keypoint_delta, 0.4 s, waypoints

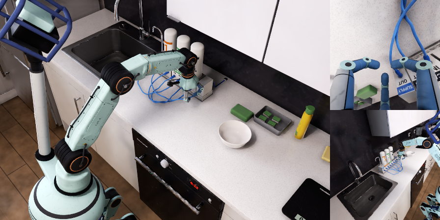R 123 1094 1189, 12 99 8, 35 -12 93, 28, tips 0 -21 133, 19 11 133, -19 11 133. Base. Camera 2080, 0 71 71, 100 0 0

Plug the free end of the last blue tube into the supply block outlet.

R495497498502500503499501495t500500500i499499500m500500500 B500500500
